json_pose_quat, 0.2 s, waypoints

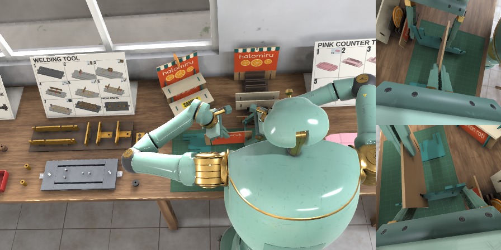R 375 99 79, 0 64 -77, 100 0 0, 93. L 340 184 129, 1 -47 -88, -100 -2 0, 3. Base. Camera -429 197 1507, 51 9 -86, 1 -100 -10
{"right": {"position": [0.375, 0.099, 0.079], "rotation": [0.239, -0.665, -0.666, -0.240], "gripper": 0.093}, "left": {"position": [0.340, 0.184, 0.129], "rotation": [0.171, 0.693, -0.678, 0.174], "gripper": 0.003}, "base": [0.000, 0.000, 0.000]}

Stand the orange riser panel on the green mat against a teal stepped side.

{"right": {"gripper": 0.085}, "left": {"position": [0.340, 0.185, 0.127], "rotation": [0.176, 0.691, -0.677, 0.182], "gripper": 0.000}}
